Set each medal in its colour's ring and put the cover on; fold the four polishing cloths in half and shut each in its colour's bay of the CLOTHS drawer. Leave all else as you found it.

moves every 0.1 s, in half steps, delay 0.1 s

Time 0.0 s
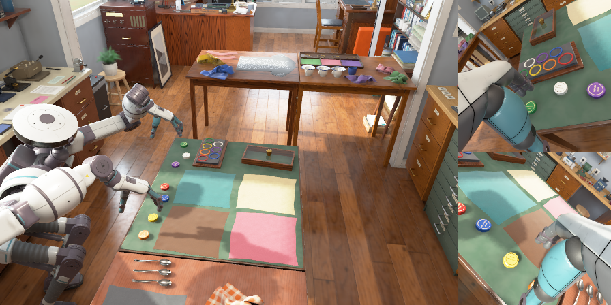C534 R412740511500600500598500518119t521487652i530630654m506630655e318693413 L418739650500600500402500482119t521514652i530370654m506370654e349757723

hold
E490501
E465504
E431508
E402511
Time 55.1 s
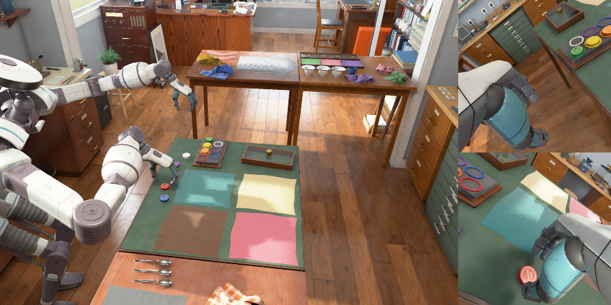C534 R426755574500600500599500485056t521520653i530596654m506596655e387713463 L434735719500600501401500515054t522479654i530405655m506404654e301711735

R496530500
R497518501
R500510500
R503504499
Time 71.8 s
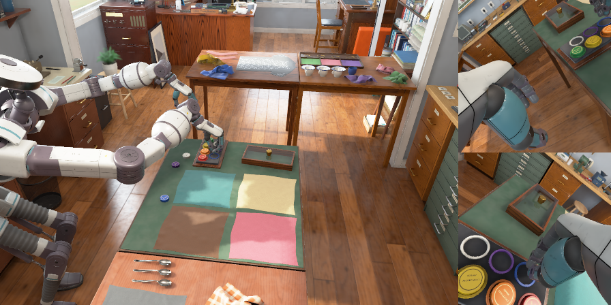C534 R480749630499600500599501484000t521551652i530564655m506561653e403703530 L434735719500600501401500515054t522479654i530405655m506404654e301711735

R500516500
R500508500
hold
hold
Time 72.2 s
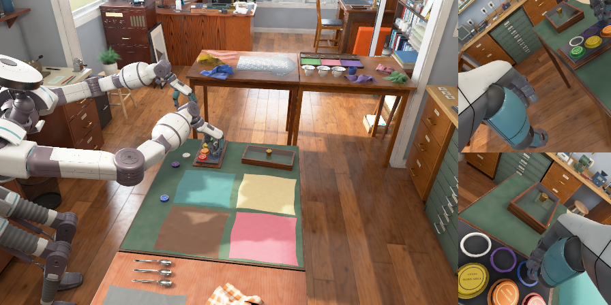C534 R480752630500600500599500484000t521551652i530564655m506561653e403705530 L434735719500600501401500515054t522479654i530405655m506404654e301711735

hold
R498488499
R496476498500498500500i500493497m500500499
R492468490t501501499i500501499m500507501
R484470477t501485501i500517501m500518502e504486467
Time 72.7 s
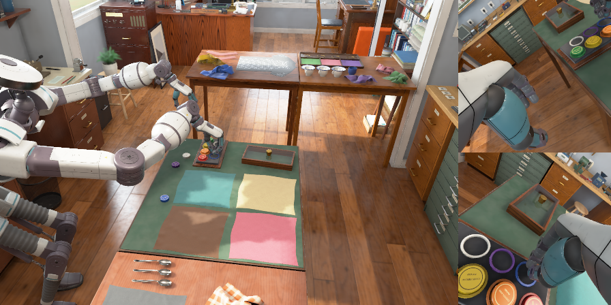C534 R480749630500600500599500485000t521551652i530564655m506562653e403705529 L434735719500600501401500515054t522479654i530405655m506404654e301711735

R472476456t501474502i500523501m499523502e504492443
R459486440t500474501i500524500m500524500e501502426
R450496427i500515500e497510411
R444500420i500508499e493510404
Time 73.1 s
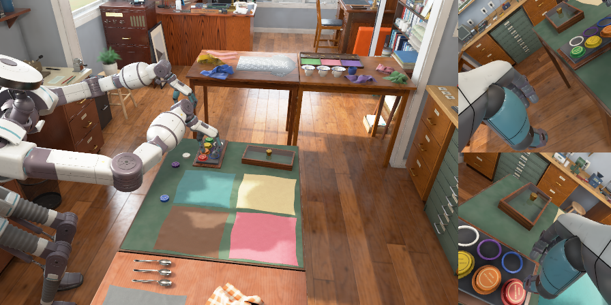C534 R473744620501600500599499485041t521527654i530588655m505588655e404703518 L434735719500600500401500515054t522479654i530405655m506404654e301711735

R441504413
R440504411
R440506411
R441504412e477506406
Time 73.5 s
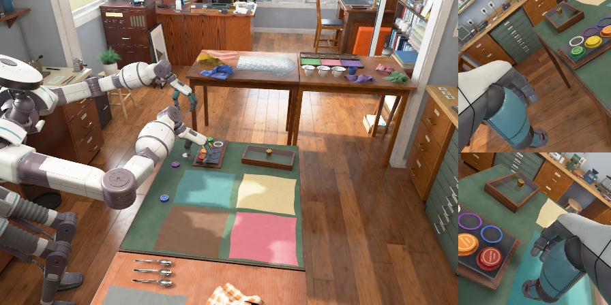C534 R461745602501600501599499485049t521523653i530593654m506592654e401706498 L434735719500600500401500515054t522479654i530405655m506404654e301711735

R441506412e473502406
R440510411e468504406
R438510410e464506406
R440506411e460504409
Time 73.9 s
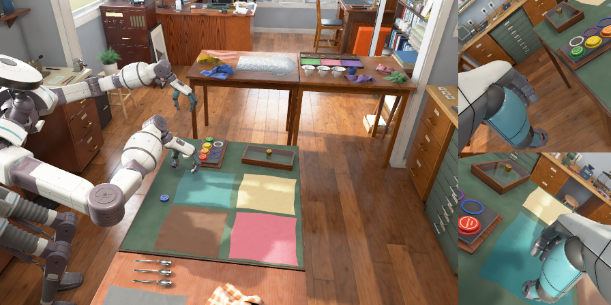C534 R448746584501600501599499485050t521523653i530593654m506592654e395708478 L434735719500600501401500515054t522479654i530405655m506404654e301711735

R441504413e458498410
R442504414
R445504418
R450508422
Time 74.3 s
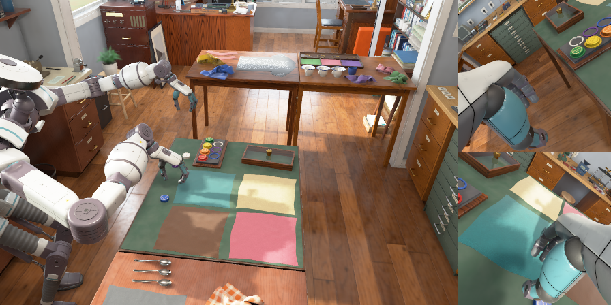C534 R436747566501600501599499485050t521523653i530593654m506592654e386708459 L434735719500600500401500515054t522479654i530405655m506404654e301711735

R460522438
R472534456
R482544476e477510474
R492548490e486510487
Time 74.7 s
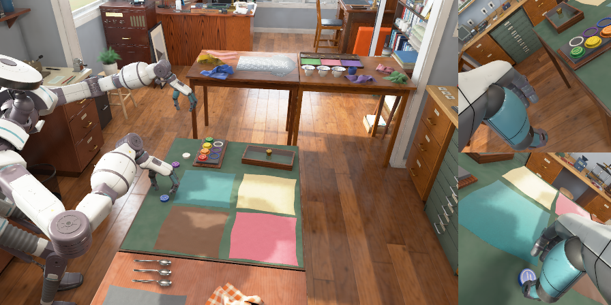C534 R428752554500600500599500485050t521523653i530593654m506592654e377709446 L434734719500600501401500515054t522479654i530405655m506404654e301711735

R497542497
R499534497
R501520498
R501510498
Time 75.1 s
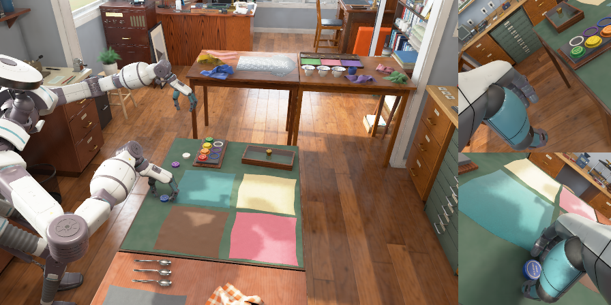C534 R427760553500600500599500485050t521523653i530593654m506592654e375712444 L434735719500600501401500515054t522479654i530405655m506404654e301711735

R500504500
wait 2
Rt500505500i500497500m500497500
Rt500506500i500496500m500495500
Rt500506500
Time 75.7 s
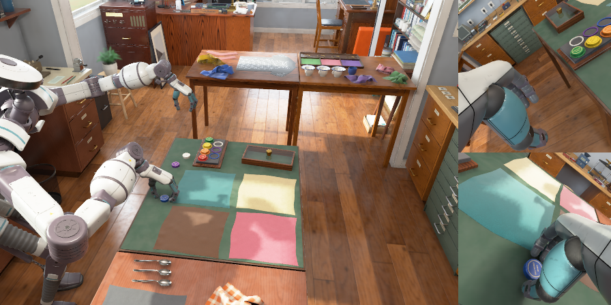C534 R427760553500600500599500485048t521523653i530593654m506592654e374712444 L434735719500600501401500515054t522479654i530405655m506404654e301711735

Rt500505500i500496500m500496500
Rt500504500i500496500m500496500
Rt500504500i500496500m500496500
Rt500504500i500496500m500496500
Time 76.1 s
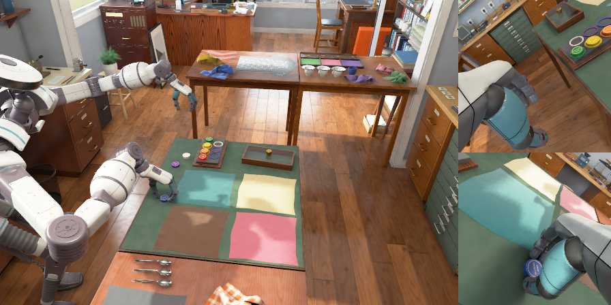C534 R427760553500600500599500485036t521530653i530587654m506586654e374712444 L434735719500600501401500515054t522479654i530405655m506404654e301711735

Rt500499500i500496500m500495500
Rt500501500i500501500m501500500
Rt500506498i500498499m500499499
Rt501512497i500496499m500499499
Rt501509498i500496499
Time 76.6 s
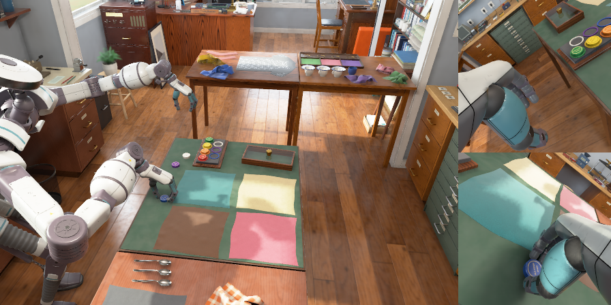C534 R427760553500600500599500485033t521531653i530585654m506584654e374712444 L434735719500600501401500515054t522479654i530405655m506404654e301711735

Rm500497499
Rt500507499i500495499
R502496501
R502488501t500508498
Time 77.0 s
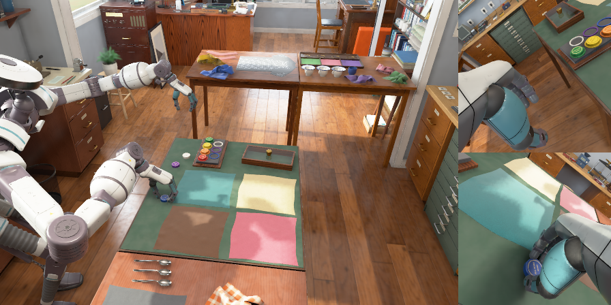C534 R427760553500600500599500485031t522533653i530585654m506584654e374712444 L434735719500600501401500515054t522479654i530405655m506404654e301711735

R503480499t501509498i500495499
R501474498m500496499
R501468498i500494499
R500472500t501510498i499493499
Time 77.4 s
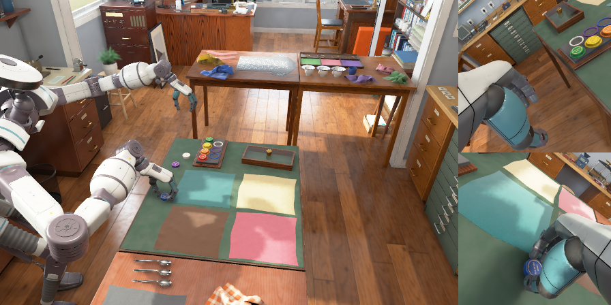C534 R428757553500600500599500485031t522533653i530585654m506584654e375711444 L434735719500600501401500515054t522479654i530405655m506404654e301711735

R500484500t501511498
hold
hold
hold
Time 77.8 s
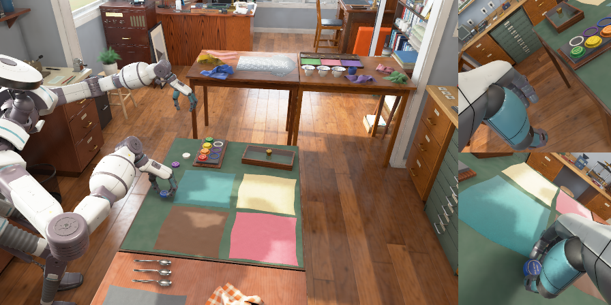C534 R428753553500600500599500485030t522533653i530585655m505584654e375710444 L434735719500600501401500515054t522479654i530405655m506404654e301711735

R503490508
R506478516e516488514
R513468526
R521466536
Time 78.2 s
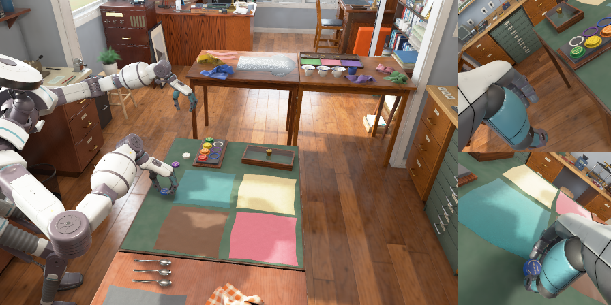C534 R429751555500600500599500485030t522533653i530585655m505584654e377709445 L434735719500600501401500515054t522479654i530405655m506404654e301711735

R531476552
R543486566
R553494581e550500582
R559498591e552500594
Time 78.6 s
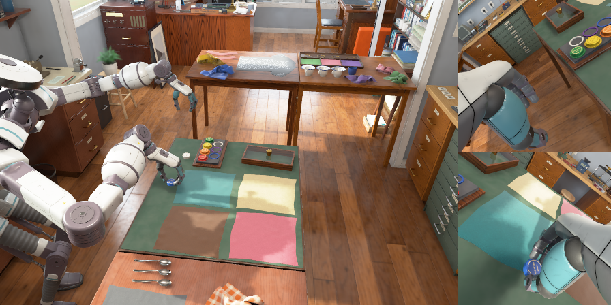C534 R436746566499600500599501485030t522534653i530585655m505584654e384708456 L434735719500600501401500515054t522479654i530405655m506404654e301711735

R561498592e547498594
R559498587e540498591
R558496584e534496588
R558498584e532496589
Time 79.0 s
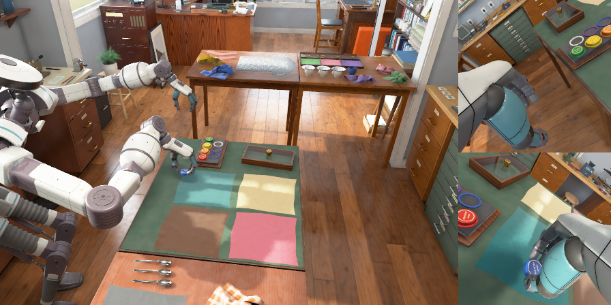C534 R449746585499600500599501485030t522534653i530585655m505584654e394708475 L435735719500600501401499515054t522479654i530405655m506404654e301711735

R559498587t500510498i500492498m501496499e528496592
R560500589e525494595
R560498589e521492598
R559498588e517490598
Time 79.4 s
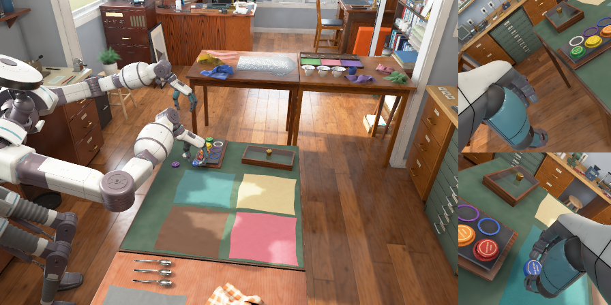C534 R461746603499600500599501485030t521533653i530584654m506583654e401707495 L435735719500600501401499515054t522479654i530405655m506404654e301711735

R557498588e512488598
R557498583e509488596
R553498572e505486586
R547500561
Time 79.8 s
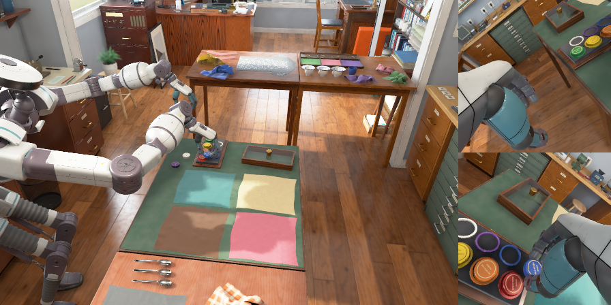C534 R473746621498600499599501485030t521533653i530584654m506583654e403704516 L434735719500600501401499515054t522479654i530405655m506404654e301711735

R535510544
R522522530
R511528514
R505528504
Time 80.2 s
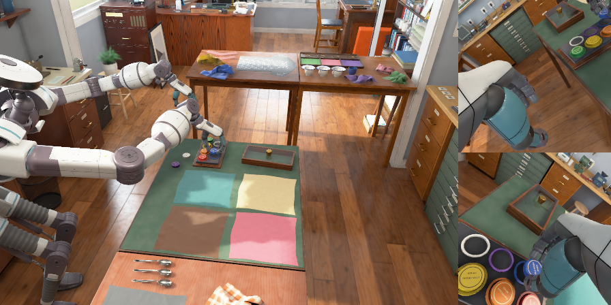C534 R480748630499600500599501485030t521533653i530584654m506583654e403703529 L434735719500600501401500515054t522479654i530405655m506404654e301711735

R500520500
R498510499
R498502499501502498500
hold
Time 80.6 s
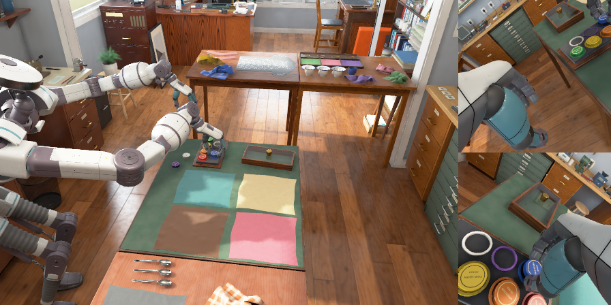C534 R480752630500600500599500485030t521533653i530584654m506583654e403706530 L435735719500600501401500515054t522479654i530405655m506404654e301711735

R500500500500500500500
hold
hold
R500502500
R502506501
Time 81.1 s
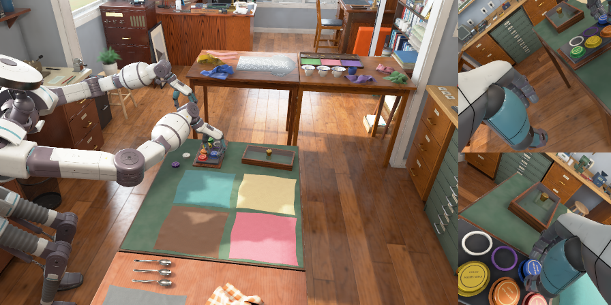C534 R480752630500600500599500485030t521533653i530584654m506583654e403706530 L435735719500600501401500515054t522479654i530405655m506404654e301711735

R502508501
R502506501
hold
hold
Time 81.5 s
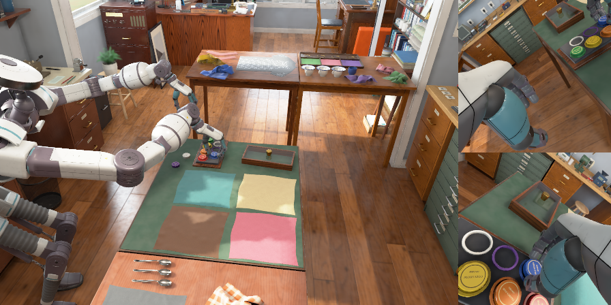C534 R480753630500600500599500485030t521533653i530584654m506583654e403706530 L434735719500600501401500515054t522479654i530405655m506404654e301711735

R498504499
R498508499
R498506499
hold
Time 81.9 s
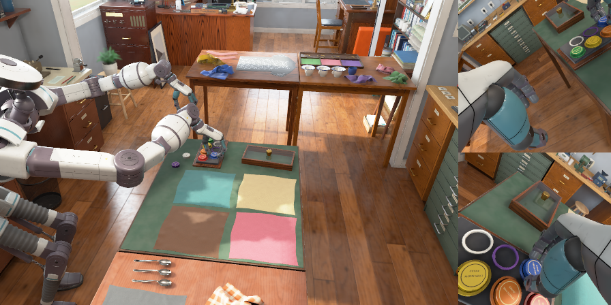C534 R480754630500600500599500485030t521533653i530584654m506583654e402707530 L434735719500600501401500515054t522479654i530405655m506404654e301711735

hold
Rt501509498i500495499m500497499
Rt500503500i500498500m500499500
Rt500499500i500501500m500501500
hold
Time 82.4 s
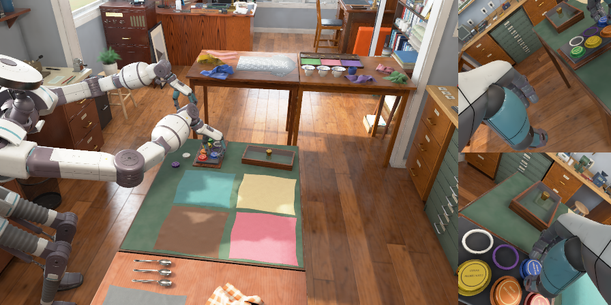C534 R480754630500600500599500485031t521533653i530584654m506583654e402707530 L434735719500600501401500515054t522479654i530405655m506404654e301711735

Ri500501500m500502500
R500504500t500499500i500501500
Rt500497500i500503500m500504501
Rt500494500i500506500m500507501
Rt500495500i500505500m500508501
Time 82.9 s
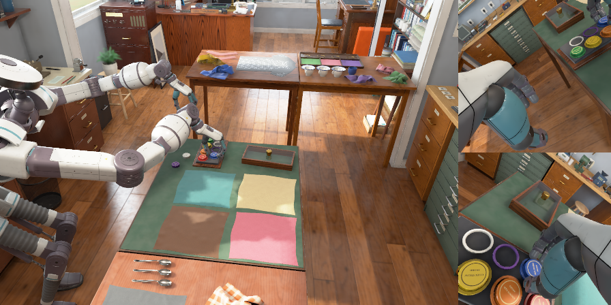C534 R480754630500600500599500485035t521530654i530586654m506584653e402707530 L434735719500600501401500515054t522479654i530405655m506404654e301711735

Rt500498499i500502500m500509501
Rm500504501
R500496500m500499500
R500490500m500497500
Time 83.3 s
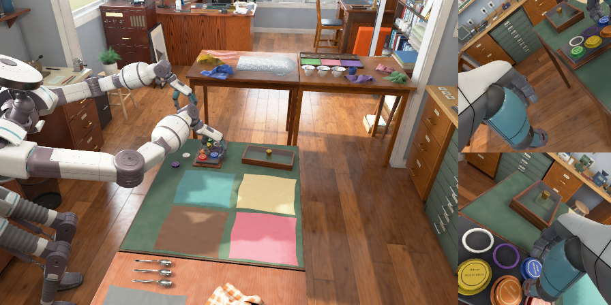C534 R480755630500600500599500485045t521526653i530590655m506593654e402707530 L435735719500600501401500515054t522479654i530405655m506404654e301711735

R500482500t500500501
R499476502
R499472502e504478502
R499470502
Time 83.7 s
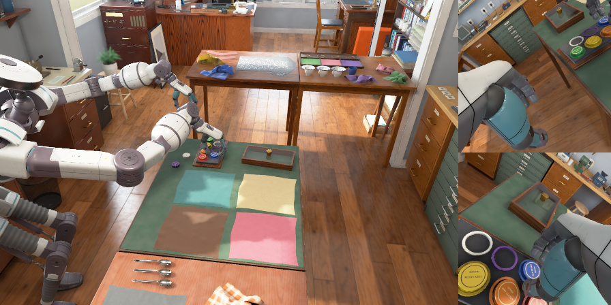C534 R480751630500600500599500485044t521526653i530590655m506590654e403706530 L434735719500600501401500515054t522479654i530405655m506404654e301711735

R500478500
hold
hold
hold
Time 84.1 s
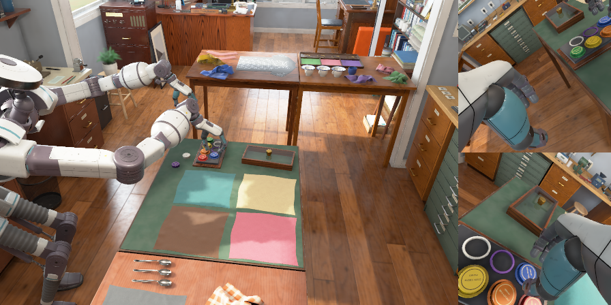C534 R480747630500600500599500485043t521526654i530590655m506590654e403703530 L434735719500600501401500515054t522479654i530405655m506404654e301711735

R499492493 L498500490t500501500i500499500m500499500
R499484484 L497500477
R497474472 L498500462498500499500
R495470463 L501502450
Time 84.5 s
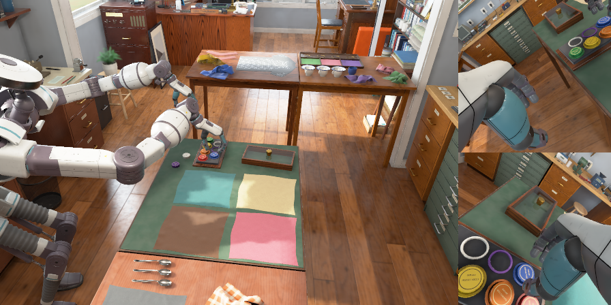C534 R479746629500600500599500485043t521526654i530590655m506590654e403702528 L434735717500600501401500515055t522480654i530404655m506404654e301711735

R490468449 L500504434
R484468438 L499506420e511506496
R480474425e501490421 L499508411e516508494
R475482416e495494414 L501510406e525514489
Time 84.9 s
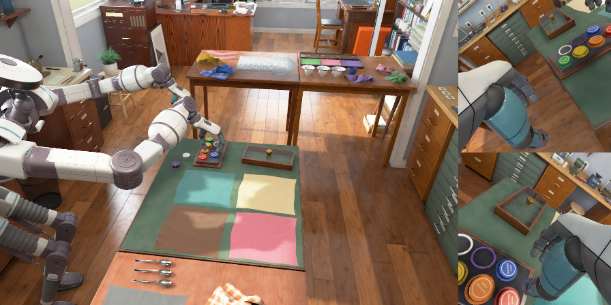C534 R477739619501600500599499485043t521526654i530590655m506590654e404701518 L434736704500600500401500515056t522480654i530404655m506404654e302712734

R472488412e491500410 L500514403e526518486
R468492411e486504410 L500516403e529518485
R467494408e483502408 L497516400e530520483
R465494407e479502407 L495516396e533522480
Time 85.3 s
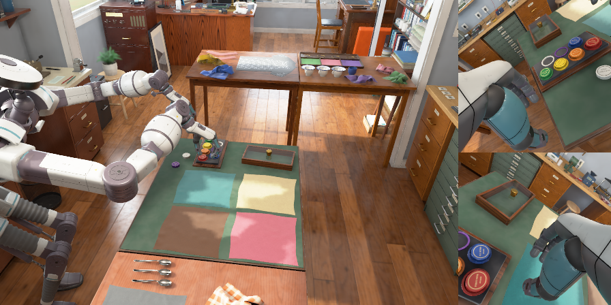C534 R472736601501600500599499485043t521526654i530590654m506590654e402701498 L434738684500600500401500515056t522480654i530404655m506404654e307716731

R465494407e475502410 L494514398e537522477
R469496409e474502413 L498512403e540522474
R470498412e470500416 L500510403e546520471
R470500412e466500416 L501512402e548522467
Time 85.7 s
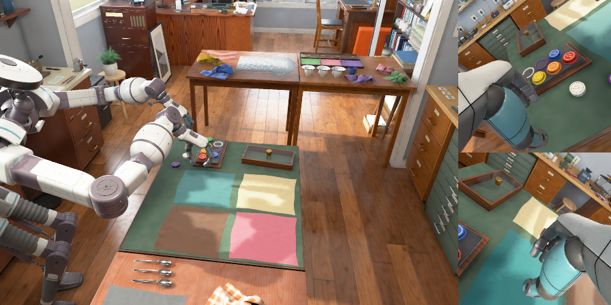C534 R464735582501600500599499485043t521526654i530590655m506590654e397702479 L433741663500600500401500515056t522480654i530404655m506404654e315720726

R466498410e461498416 L499510401e550522463
R463496408e458496415 L498512403e551522462
R464494406e453494415 L497514402e551524460
R466492405e449492415 L497516402e551524455
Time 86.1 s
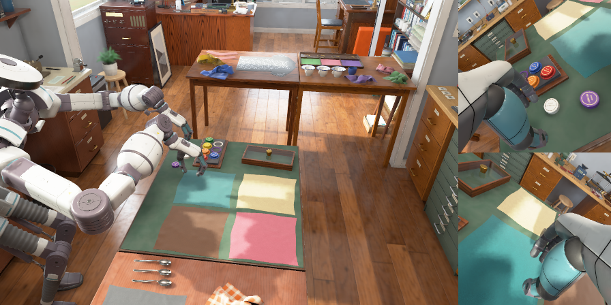C534 R457734563501600500599499485043t521526654i530590655m506590654e389701461 L433744642500600500401500515056t522480654i530404655m506404654e325725719

R469490409e446490420 L498516404e549522454
R469492413e446488427 L498520413
R471494423 L498530433
R476496432 L498538455
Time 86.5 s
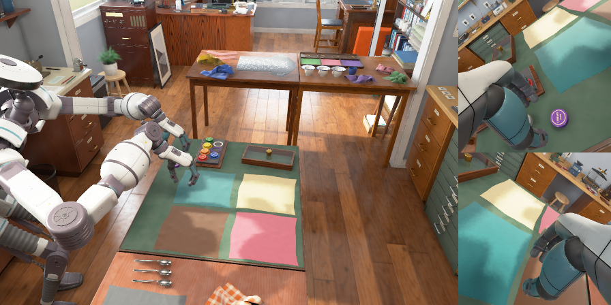C534 R450733544501600500599499485043t521526654i530590654m506590654e377700444 L432747622500600500401500515056t522480654i530404655m506404654e335730710

R481498445 L498544479
R486500454 L500544491
R488500464 L500542500
R490500469 L502532501
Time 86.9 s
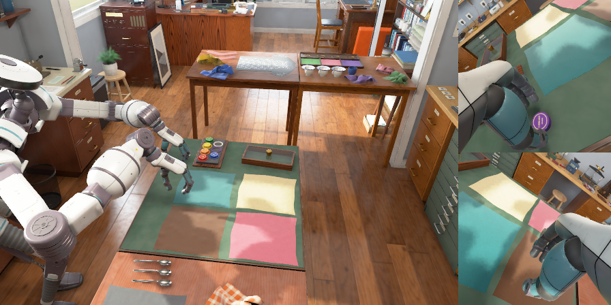C534 R446732532500600500599500485043t521526654i530590655m506590654e368698433 L432756616500600500401500515056t522480654i530404655m506403654e336735706

R494500480 L501520503
R498500490 L500510500
R500500496
hold
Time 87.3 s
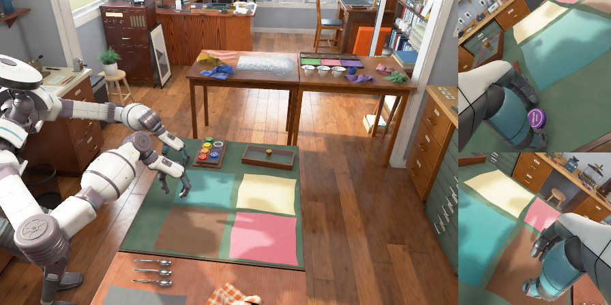C534 R445732527500600500599500485043t521526654i530590655m506590654e365698430 L432760616500600500401500515056t522480654i530404655m506403654e335737706

L500500500
hold
Lt500497500i500502500m500502500
Lt500494500i500505500m500505500
Li500505500
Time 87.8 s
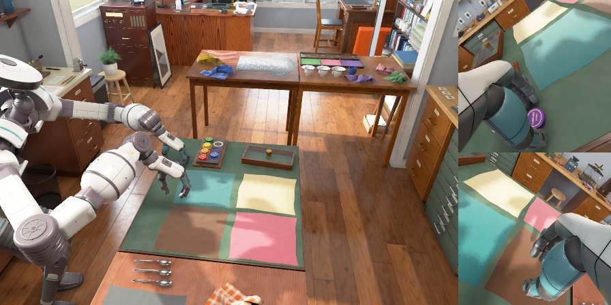C534 R445732527500600500599500485043t521526654i530590655m506590654e364698430 L432761616500600500401500515054t522479654i530405655m506404654e335737706

Lt500495500i500506500m500505500
Lt500495500i500506500m500505500
Lt500495500i500506500m500505500
Lt500495500i500506500m500505500
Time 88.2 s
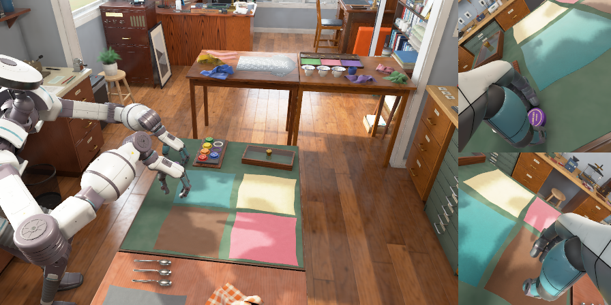C534 R445732527500600500599500485043t521526654i530590654m506590654e364698430 L432761616500600500401500515041t522473654i530412655m506411654e335737706

Lt500494499i500506500m500505500
Lt500499499i500506500m500505500
Li500503500m500505500
Li500500499m500505500
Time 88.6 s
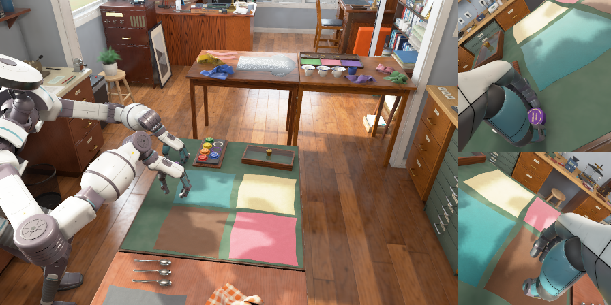C534 R445732527500600500599500485043t521526654i530590655m506590654e364698430 L432761616500600500401500515033t522471653i530418655m506417655e335737706

Lm500502500
Lt500495499i500505499m500500499
Lt500491499i499508499m500501499
Lt500494499i500505499m500501499
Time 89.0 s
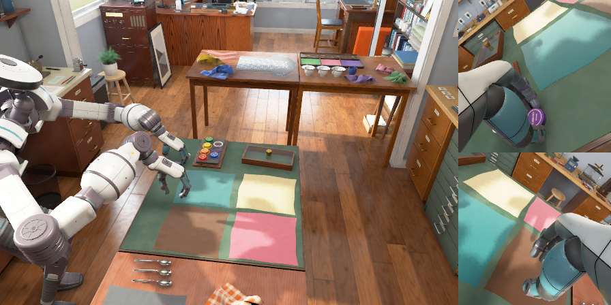C534 R445732527500600500599500485043t521526654i530590655m506590654e364698430 L432761616500600500401500515032t522471653i530419654m506418654e335737706

Lt500493499i500505499m500502499
L501496503t501492499i500506499
L499492502
L500484500t501491499m500502500
L498480499
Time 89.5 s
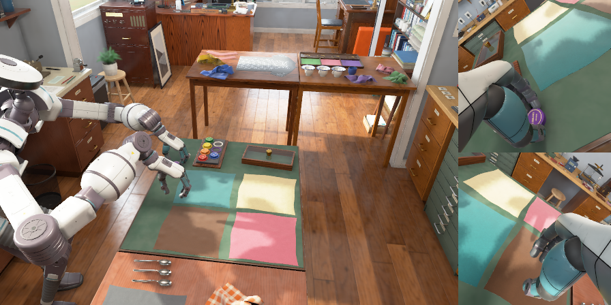C534 R445732527500600500599500485043t521526654i530590654m506590654e364698430 L432760616500600500401500515031t521470653i530420655m506419654e335737706

L500472500
L500470500t501491498i499507498m500503499
L500478500t501490498i499508498
Lt501488497i499509497m500504498
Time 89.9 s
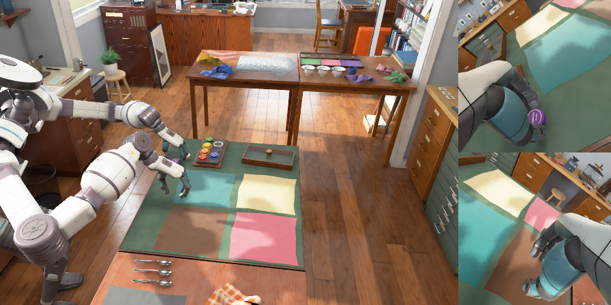C534 R445732527500600500599500485043t521526654i530590655m506590654e364698430 L432755616500600500401500515030t521470653i530420655m506419655e336735706

Lm500504499
hold
L502498501
L507488503e505488502
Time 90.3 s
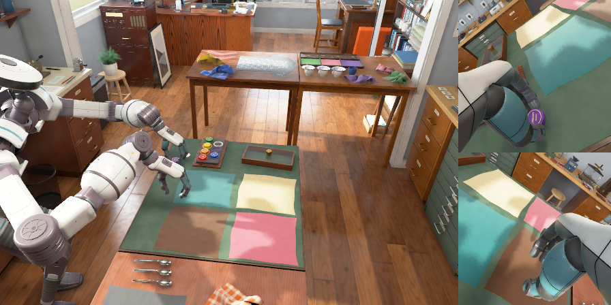C534 R445732527500600500599500485043t521526654i530590654m506590654e364698430 L432754616500600500401500515030t521470653i530420655m505419654e336734706

L514476508e510482502
L524468515e515478500
L537466521
L555470529
